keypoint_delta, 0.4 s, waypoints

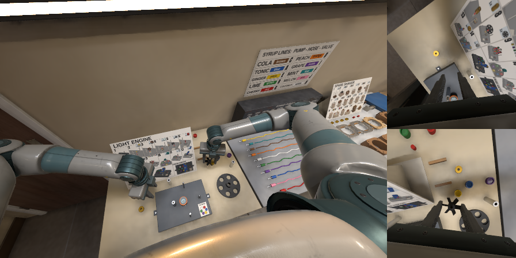R 98 718 353, 0 100 0, 100 0 -10, 57. L -195 659 172, 3 100 -1, 11 1 99, 39. Base. Camera 810, 0 76 65, 100 0 0

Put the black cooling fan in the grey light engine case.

R449484348512501496493500501 L326526535510500503503500495 B500500500
